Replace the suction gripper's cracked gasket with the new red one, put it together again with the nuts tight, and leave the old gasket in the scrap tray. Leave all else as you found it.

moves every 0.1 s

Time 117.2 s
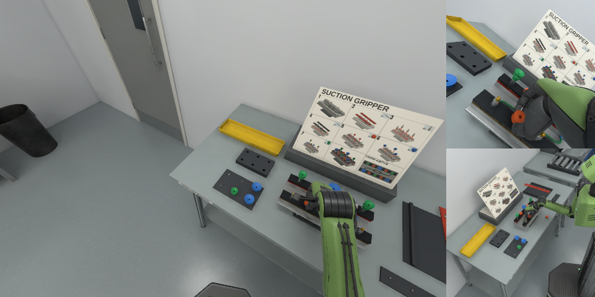C548 R579656323500600500548500588020t515528624i524564625m506564625r490543556e565636233

hold
hold
R499494499500501500500
R498489497
R496493490
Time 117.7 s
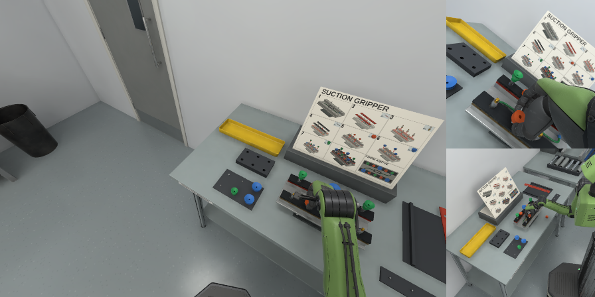C548 R579654323500600500549500587020t515528624i524564625m506564625r490543556e565635234

R493503480500499500500
R490514470500498500500
R488521463500496500500
R486526459500495500500
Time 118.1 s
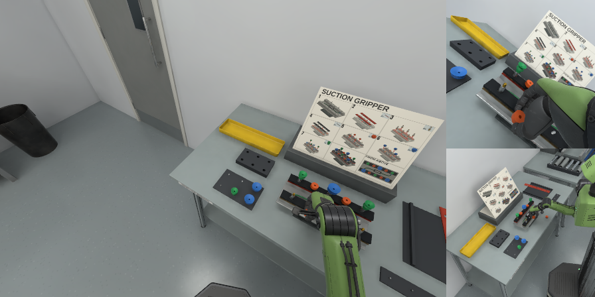C548 R575658312500600500546500589020t515528624i524564625m506564625r490543556e564636221

R485528458500494500500
R487531465500494500500
R491533474500495500500
R494535485500496501500
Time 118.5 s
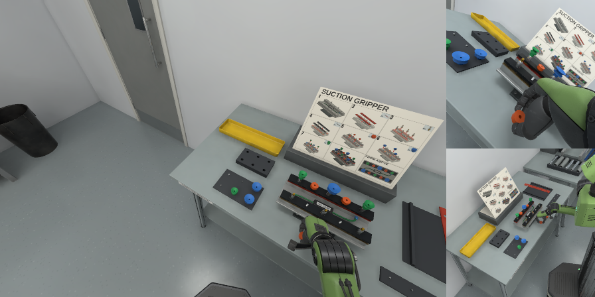C548 R570670298500600500539500592020t515528624i524564625m506564625r490543556e561633202

R497535494500497500500
R498529499500497500500
R499521500
R500511500
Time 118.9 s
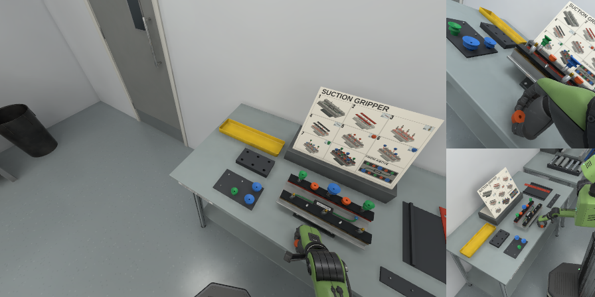C548 R569682296500600500535500594020t515528624i524564625m506564625r490543556e558632199

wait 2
Rt501507499i500497499m500496499
Rt500502500i500499500m500499500
Rt500499500i500501500m500501500
Rt500498500i500503500m500502500
Rt500497500i500504500m500503500
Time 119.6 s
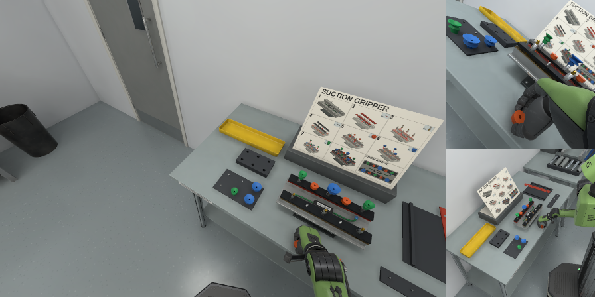C548 R569683296500600500535500594024t515527625i524565626m506565626r490543556e557632199

Rt500496500i500505500m500504500
Rt500491500i500510500m500510500r500498504
Rr500497506
Rr500498508
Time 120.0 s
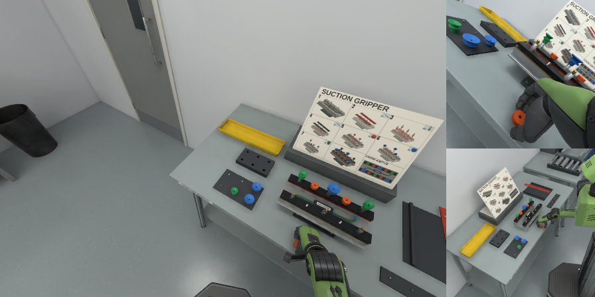C548 R569683296500600500535500594040t514519625i524575626m506574626r490541559e557632199

hold
Rr500500504
hold
R500498500
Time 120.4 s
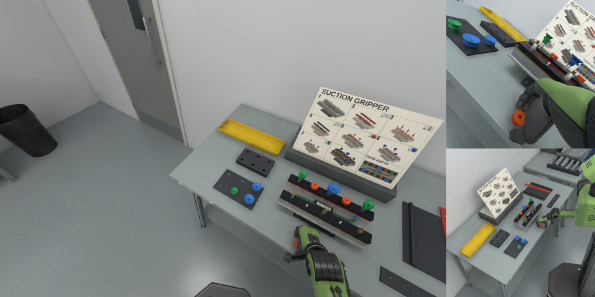C548 R569683296500600500535500594044t514517625i524576626m506576626r490540565e557632199

R500489500
R500478500500501500500
R500465500500503500500
R501458501500504500500
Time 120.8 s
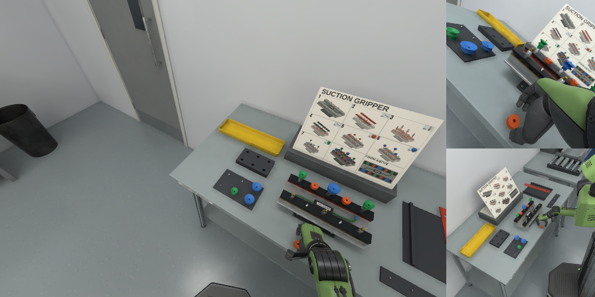C548 R570675296500600501537500593044t514517625i524576626m506576626r490540566e559632199

R503456503500506500500
R507459507499507500500
R514464514499510500500
R520469520500512500500
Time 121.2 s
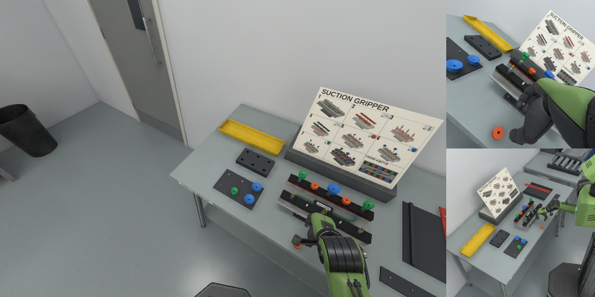C548 R573658299500600500547500588044t514517625i524576626m506576626r490540566e565633207

R527474526500514500500
R531477529500515500500
R531483528499514499500
R528490524499510499500
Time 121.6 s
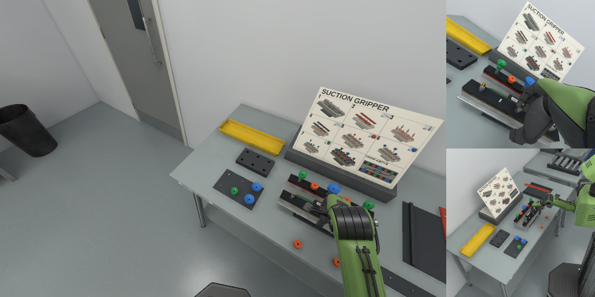C548 R584649309500600500563500577044t514517625i524576626m506576626r490540566e574633224

R521501518499504498500
R514512513499499498500
R508523507499494497500
R503529503498491497500
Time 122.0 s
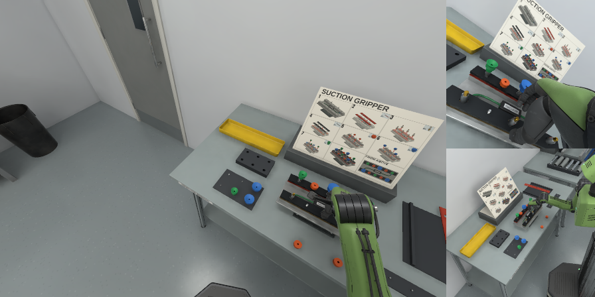C548 R591653315503600498564500577044t514517625i524576626m506576626r490540566e576632228

R500528500498491497500
R499522500499493498500
R499512499
R500504500
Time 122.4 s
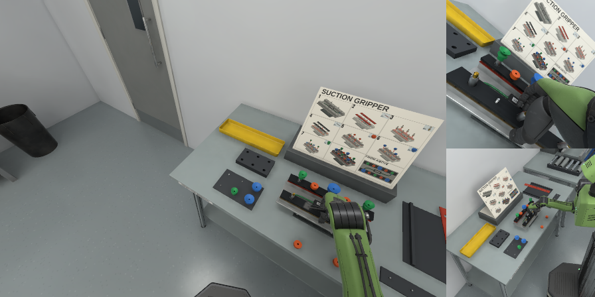C548 R591662315505600496556500583044t514517625i524576626m506576626r490540566e574633225

hold
hold
Rt501505500i500495500m500495500
Rt501506500m500494500
Ri500494500m500494500
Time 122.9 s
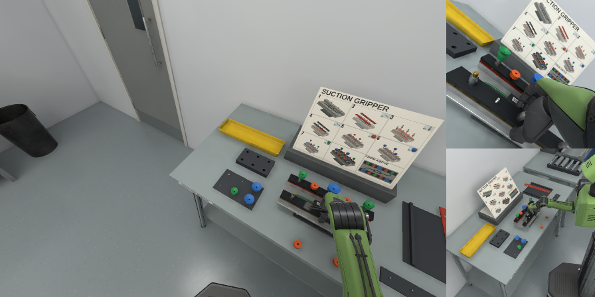C548 R591662316505600497556500583037t515520625i524573626m506572626r490540566e574633225

Rt500505500i500494500m500494500
Rt500505500i500494500m500497500
Rt500501500i500499500m500498499
Rt501511497i499495498m500494497r500500499
Rt502522494i498490497m500489496r500500497
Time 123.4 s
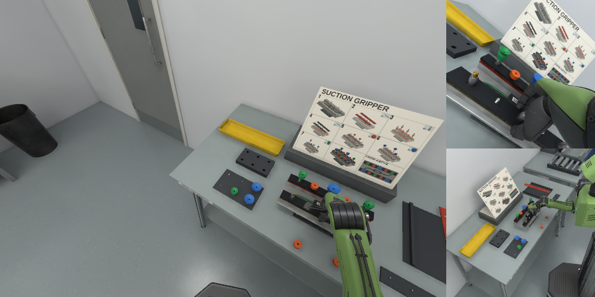C548 R591662315505600496556500583030t515524624i524569625m506569625r490540565e574633225

Rt502529490i498486496m499486494
Rr500500497
Ri498486496m499485495r500500497
hold
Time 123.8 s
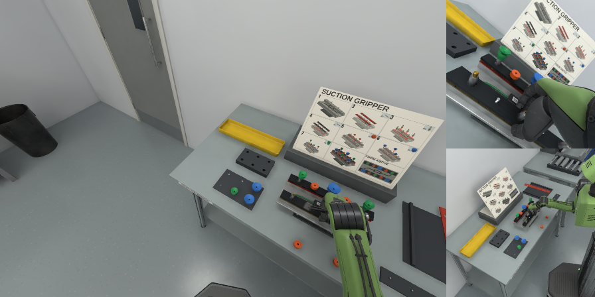C548 R591662315505600497556500583028t515525624i523568625m506568625r490540561e574633225

Rr500500497
R499498500
R499490500499500499500i499485496m500485494r500501497
R499479500499500498500
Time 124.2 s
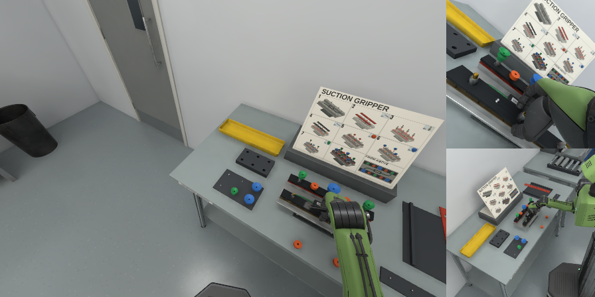C548 R591660315506600496556500583028t515525624i524568625m506568626r490541558e574633225

R499469501499500497500
R499465500498500497500r500501499
R497471494
R494481487499499498500
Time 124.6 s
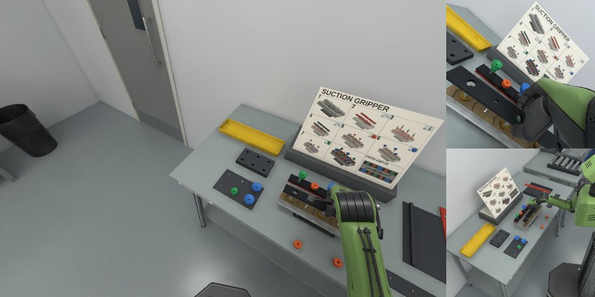C548 R590648314509599494556500583028t515525624i524568625m507568625r490542556e576632230

R491495477499498499500t503528491i498486496r500501499
R490506470499497499500
R492518468499496499500
R495525470499495499500
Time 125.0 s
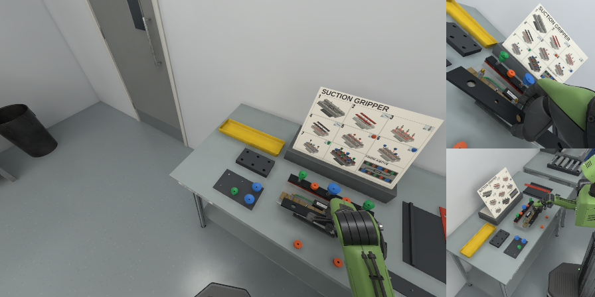C548 R587652302511599493552500586028t515525624i524568625m507568625r490543556e577631218

R496530474500495500500
R496532476500495501500
R496534477501495502500
R496534478501495502500
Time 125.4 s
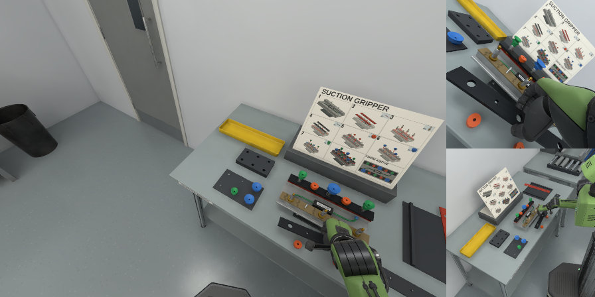C548 R586665292511599495545500589028t515525624i524568625m507568625r490543556e578627201

R497535484501497503500
R498535490501498503500
R498530496501499503500
R499521499501500502500
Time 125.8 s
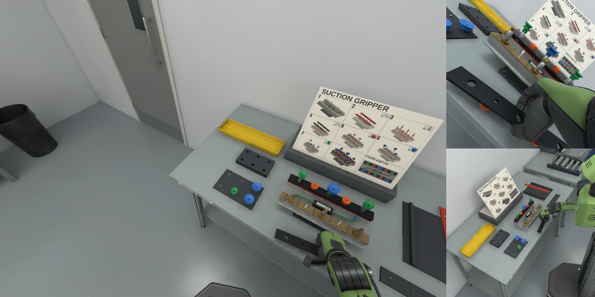C548 R585679289507600496543500590028t515525624i524568625m507568625r490543556e575625194

R500511500501500501500
hold
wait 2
R499500500t502521494i499489497m499489496
Rt501507498i500496499m500496499
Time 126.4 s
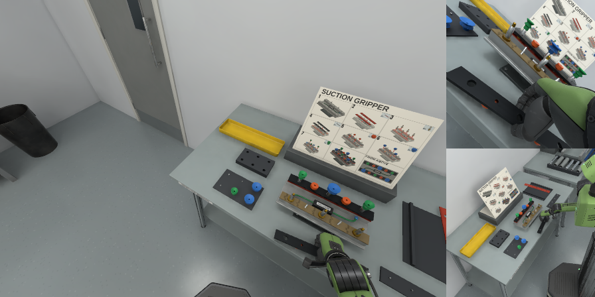C548 R585681289506600497543500590028t515525624i524568625m506568625r490543556e574626194

Rt500499500i500501500m500501500
Rt500498500i500502500m500502500
Rt500498500i500504500m500503500
Rt500497500i500504500m500504500
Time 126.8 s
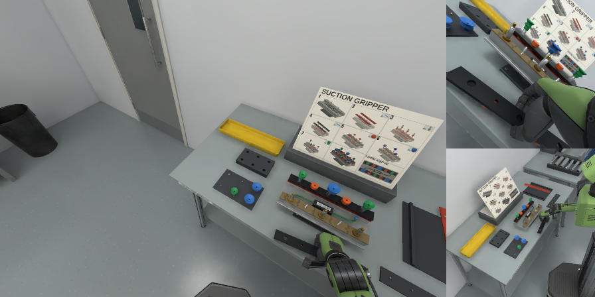C548 R585681289506600497543500590034t515522624i524570625m506570626r490543556e574626194

Rt500494500i500506500m500506500r500498504
Rt500495500r500497506
Rt500498500r500498508
Ri499501500
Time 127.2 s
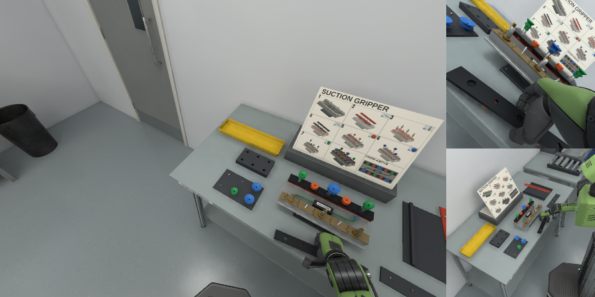C548 R585681289506600497543500590044t515517624i524576625m506576626r490540562e574626194

R500498500500501500500r500500504
R500489500501504502500
R500479501502508503500
R498472505502510504500r500500501
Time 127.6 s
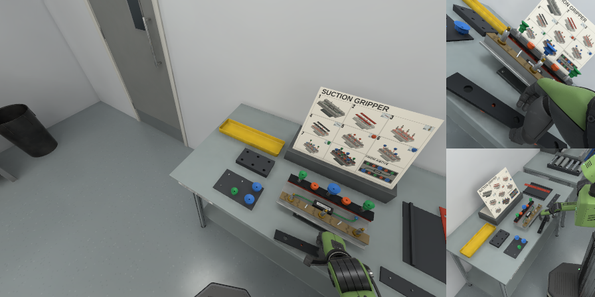C548 R585676289504600498548500588044t515517624i523576625m506576626r490540565e576625194

R495469513502510503500
R489469526
R485470537500500501500
R482472543500495501500
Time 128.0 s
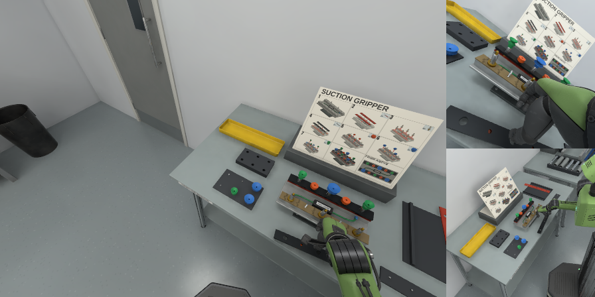C548 R581664298500600500555500584044t515517624i523576625m506576626r490540566e572630205

R480473545500492500500
R480475545500490500500
R481475545500489500500
R482478541500490500500
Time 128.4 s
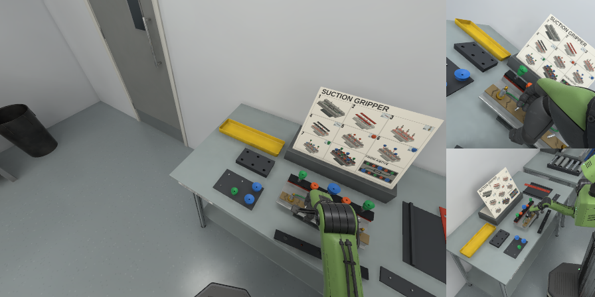C548 R573653317500600500543500590044t515517624i523576625m506576626r490540566e562637228

R484481537500490500500
R486491530500492500500
R489501524501493500500
R493515514501496500500
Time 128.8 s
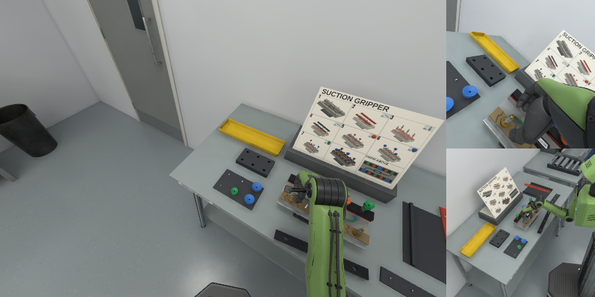C548 R568649330500600500532500595044t515517624i523576625m506576626r490540566e555636243

R497524506500498500500
R499527501500499500500
R499522500
R499513500
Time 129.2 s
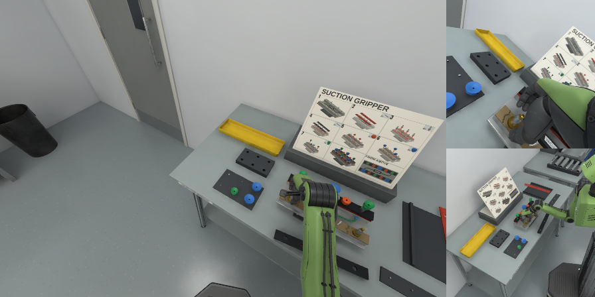C548 R567659332500600500530500596044t515517624i523576625m506576626r490540566e553637240

R500504500
hold
R500500500500500500500
Rt500504500i500496500m500495500
Rt500505500i500495500m500494500
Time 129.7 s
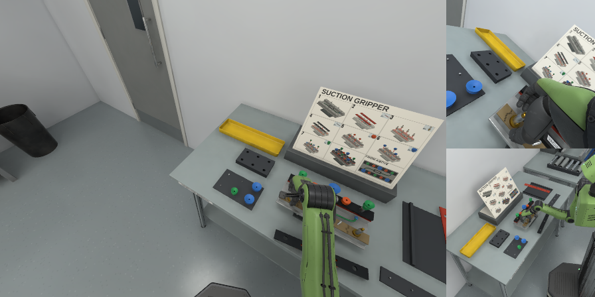C548 R567660332500600500530500596042t515518624i523576625m506575626r490540566e553637240

Rt500505500i500495500m500494500
Rt500504500i500495500m500494500
Rt500504500i500495500m500494500
Rt500504500i500495500m500494500
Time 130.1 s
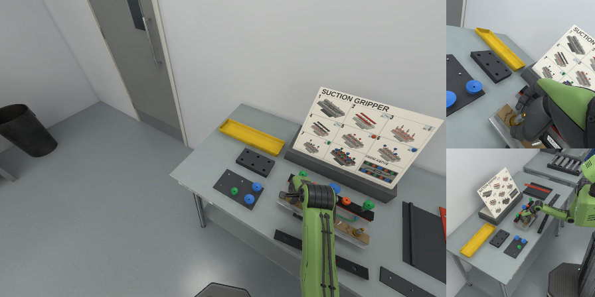C548 R567660332500600500530500596029t515524624i523569625m506567626r490540566e553637240

Rt500504500i500495500m500494500
Rt499504500i500495500m500494500
Rt499505500i500495500m500494500
Rt500505500i500495500m500494500
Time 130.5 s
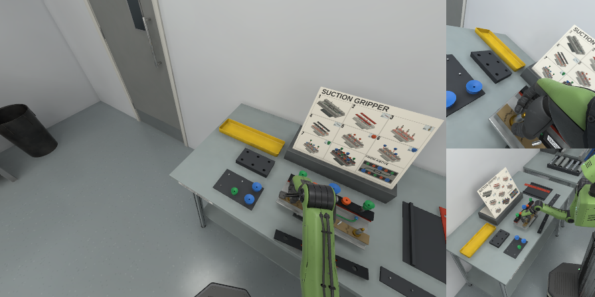C548 R567660332500600500530500596017t515529624i523563626m506560626r490540566e553637240

Rt500505500i500495500m500494500
Rt500505500i500495500m500494499
Rt500505500i500494500m500498499
Rt500500499i500494500
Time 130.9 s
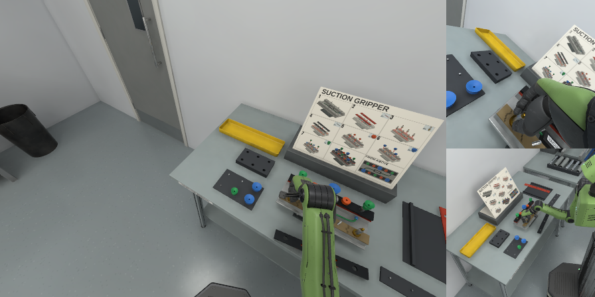C548 R567660332500600500530500596008t515532625i523556626m507555626r490540566e553637240

Rt500500499i500494499
Rt500507498i500498499m499495498
Rt500509498i500500499r500500497
Rm500496499
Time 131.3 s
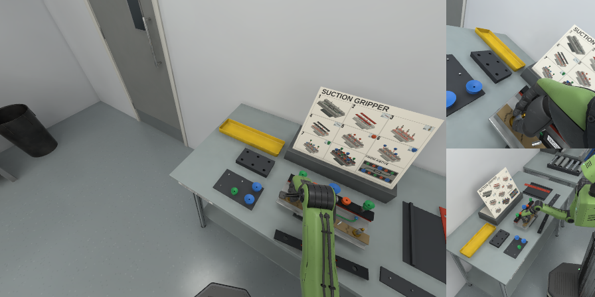C548 R567660332500600500530500596006t515533624i524554625m506555626r490540565e553637240

Ri499499499r500500497
Rt500506499m500495498r500500497
hold
hold
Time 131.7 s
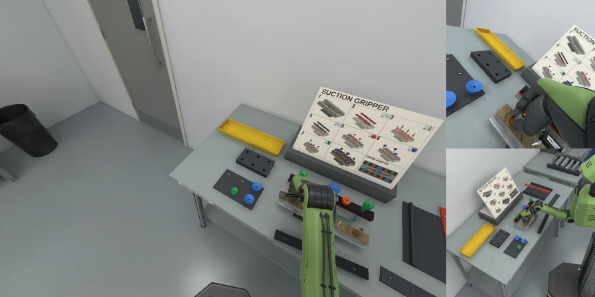C548 R567660332500600500530500596006t515533625i523554625m506555626r490540561e553637240

R500493500r500501499
R500487500
R500480501
R500478502
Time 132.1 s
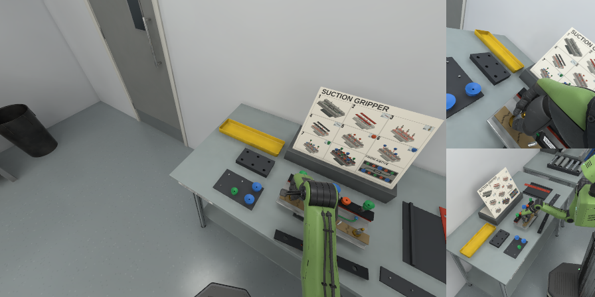C548 R567655332500600500530500595006t516533625i523554625m506555626r490541560e554637242

R498480509t499507498r500501499
R497486519500498500500t499508498
R495497532500495500500t499509497i500497499m500494497r500501498
R494507542500494500500
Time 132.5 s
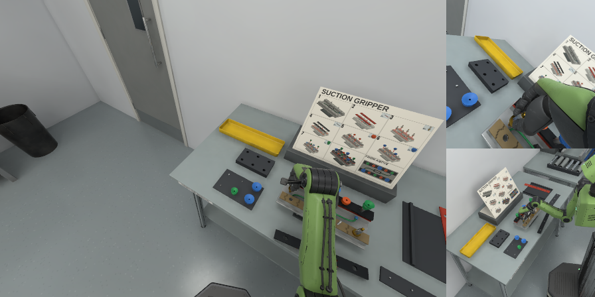C548 R566650339500600500527500596006t515534625i524554625m506555626r490542559e553635251

R492514549500493500500
R492517553500493500500r500500499
R492518554500494500500
R492518554501494500500
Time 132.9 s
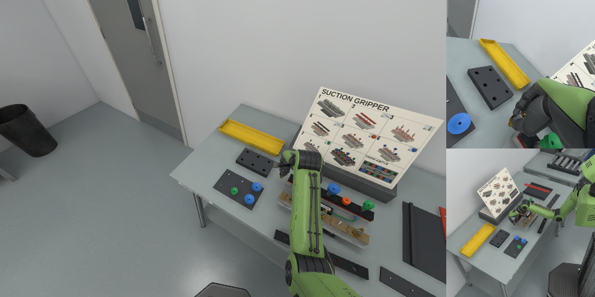C548 R563656360500600499518501598006t515534624i524554625m507555626r490542558e551628267

R491518554501495500500
R491517553501495500500
R493516548501496500500
R494514540501497500500
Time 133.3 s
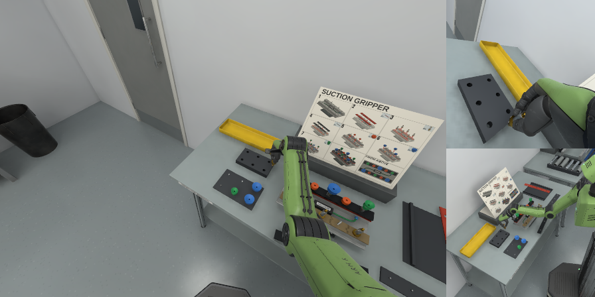C548 R560664381500600499511501599006t515534624i524554625m507555626r490542558e550616285

R496513528
R497511517
R499508507
hold
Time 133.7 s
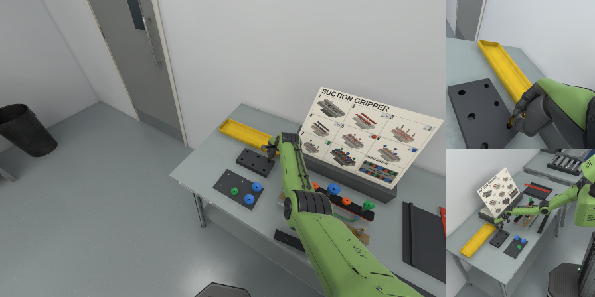C548 R558668390500600499509501600006t515534624i524554625m507555626r490542558e551606294

Rt500507498i499499499
Rt500506499i499499500m499495498r500500501
hold
R500502500m499494497
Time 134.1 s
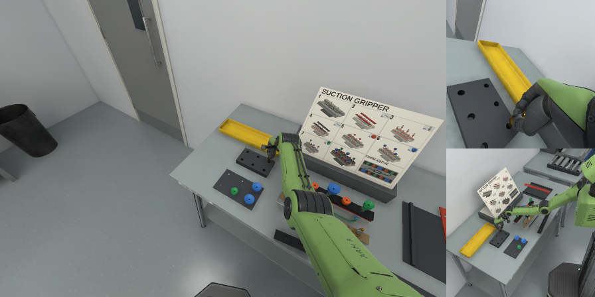C548 R558668390500600500510500600006t516534625i524555625m506555626r490542558e551606294

R501503499t499506498r500500501
R501504499
R500504499
R500504500
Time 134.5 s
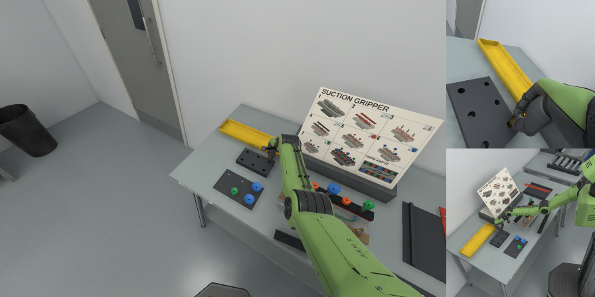C548 R559670389500600500510500600006t515533625i523554625m506555626r490542559e551606294

R499504500
R499505499
R499506498
R499506499
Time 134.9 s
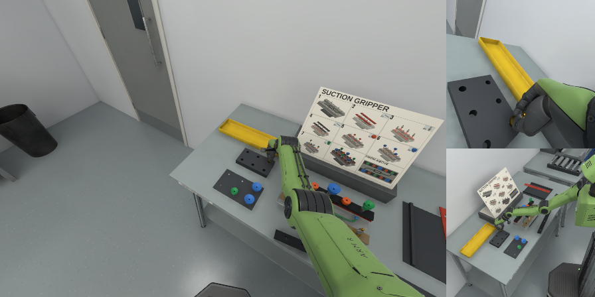C548 R558672389500600500510500600006t515533625i523554625m506555626r490542559e551606294

R500505499
R500505499
R500506499
R500505500
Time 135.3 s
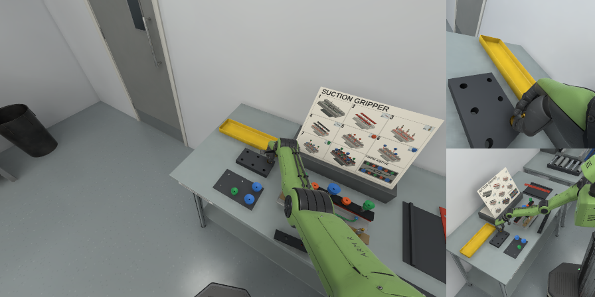C548 R558674389500600500510500600006t515533625i523554625m506555626r490542559e551605295

hold
hold
hold
Rt499504499i500499500m500497499
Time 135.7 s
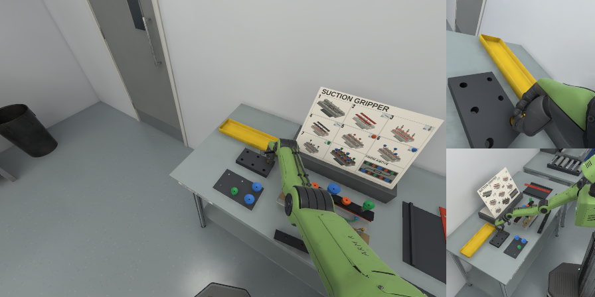C548 R558675389500600500510500600006t515533625i523554625m506555626r490542559e551604295

Rt500501500i500499500m500499500
Rt500499500i500501500m500501500
Rt500497500i500503500m500502500
Rt500496500i500504500m500504500
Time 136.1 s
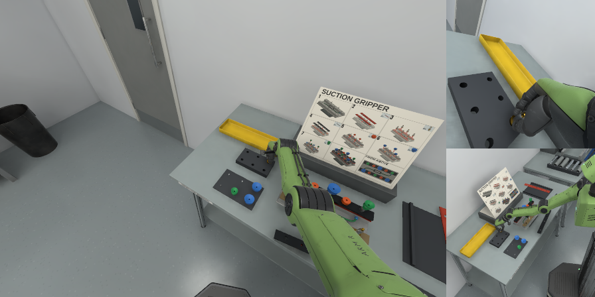C548 R558675389500600500510500600009t515532625i524556626m506557626r490542559e551604295

Rt500494500i500509500m500509500r500500501
R499500500t500496500i500509500m500511499r500499504
Rt500499500m500507499r500499505
Rm500502500r500499505
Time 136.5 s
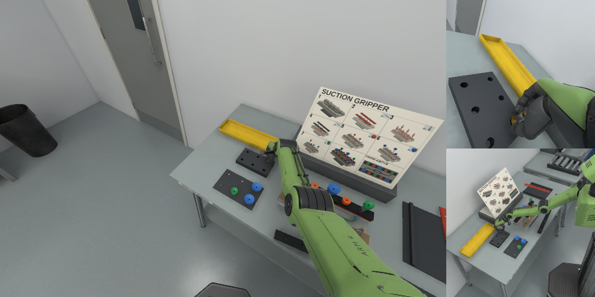C548 R558675389500600500510500600024t515527625i524565626m506567625r490541563e551604295

Rm500499500r500499503
R500496500
R500485500
R500475499
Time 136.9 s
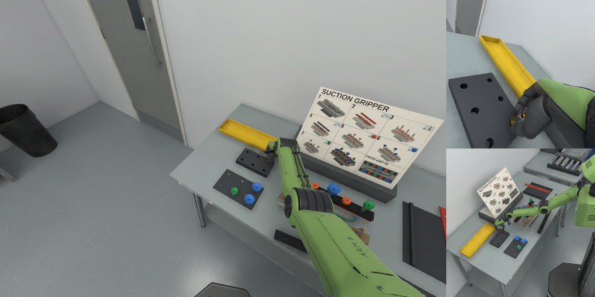C548 R558673389500600500510500600023t515528625i524566626m506566625r490540566e551606294

R500468498501499500500
R501469493
R501476483500500500500
R502484470499501500500
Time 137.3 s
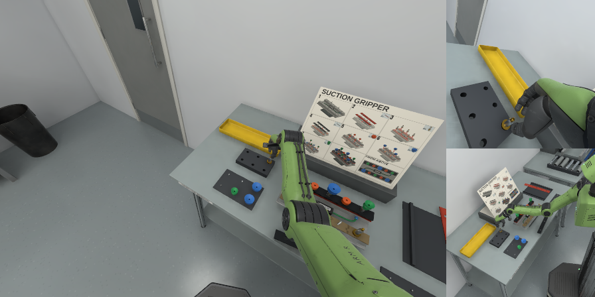C548 R559661386500600501509499600023t515528625i524566626m506566625r490540566e550613288

R503490458499502500500
R504492450500503500500
R503493446500503500500
R503493445499504500500
